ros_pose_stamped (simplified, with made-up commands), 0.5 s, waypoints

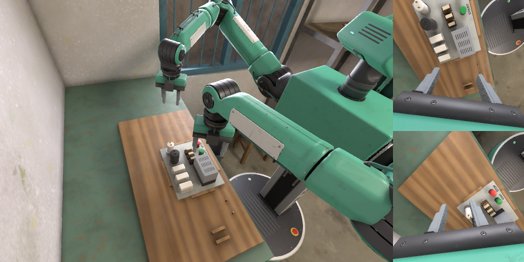R 463 -424 215, -1 0 -100, -79 62 1, 45. L 483 -121 241, 0 1 -100, -79 62 0, 76. Base. Camera 764 166 725, -43 -55 -71, -85 52 11
right_pose: {position: {x: 0.4633, y: -0.4241, z: 0.2147}, orientation: {x: 0.437, y: -0.899, z: -0.001, w: 0.005}}
right_gripper: {position: 0.0452}
left_pose: {position: {x: 0.4834, y: -0.1211, z: 0.2412}, orientation: {x: -0.438, y: 0.899, z: 0.002, w: 0.001}}
left_gripper: {position: 0.0760}
base: {forward: 0.0000, left: 0.0000, turn_left: 0.000}

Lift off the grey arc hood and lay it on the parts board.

right_pose: {position: {x: 0.4932, y: -0.4040, z: 0.1598}, orientation: {x: 0.622, y: -0.783, z: -0.001, w: 0.001}}
left_pose: {position: {x: 0.4479, y: -0.1541, z: 0.1445}, orientation: {x: -0.621, y: 0.784, z: -0.001, w: -0.001}}
base: {forward: 0.0001, left: 0.0000, turn_left: 0.000}
